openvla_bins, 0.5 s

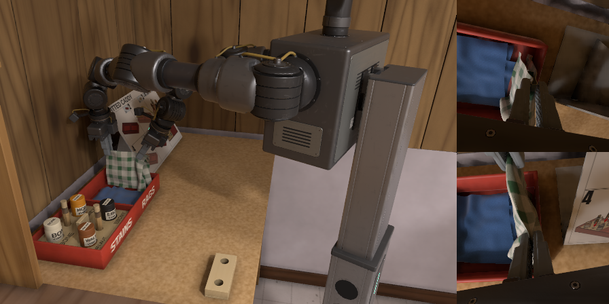R -301 10 1265, -57 70 43, 4 -50 87, 4. L -408 -6 1255, 0 82 57, 18 -57 81, 9. Base. Camera 683, 3 -91 -42

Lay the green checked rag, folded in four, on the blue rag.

121 164 106 119 116 131 0 121 168 106 116 127 130 11 128 128 128
